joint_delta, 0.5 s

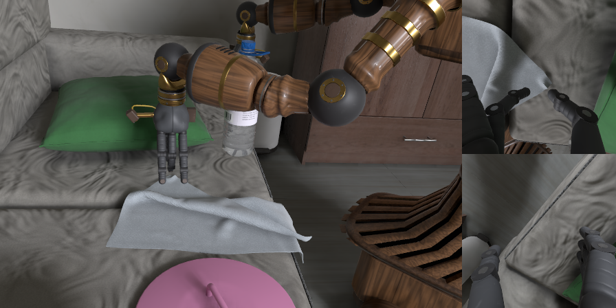R joints 55 -22 24 -12 -81 -70, 671 17 100, 0 0 -100, 0 100 0, 126, tips 0 -75 145, 23 74 147, 0 74 147, -23 74 147. L joints 15 32 76 31 -93 132, 520 490 60, 0 1 -100, 76 -65 0, 29, tips 0 24 145, 23 -103 129, 0 -22 147, -23 -101 131. Torso joints 489. Camera -64 1067 514, 52 -72 -46, -78 -61 9

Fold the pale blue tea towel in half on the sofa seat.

R501500499500500500500 L501495494496506499501t500500500i500500500m500500500r500497497
